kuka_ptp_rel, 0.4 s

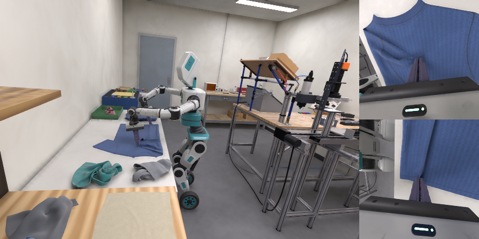R joints 95 10 -111 71 -62 86 -42, 442 -55 849, -34 -3 -94, 93 11 -34, 2. L joints 77 58 -78 67 86 -98 -75, 483 465 850, -17 -2 -98, 98 12 -18, 3. Torso joints 329. Base. Camera 287 1750 1455, -8 -95 -29, -99 5 9

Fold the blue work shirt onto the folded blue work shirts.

R: PTP_REL {A1 -0.27, A2 -0.34, A3 0.05, A4 -0.88, A5 0.29, A6 0.54, A7 -0.49}
R: GRIP(0.0)
L: PTP_REL {A1 -0.20, A2 -0.14, A3 0.06, A4 -0.48, A5 0.17, A6 0.19, A7 -0.40}
L: GRIP(0.8)
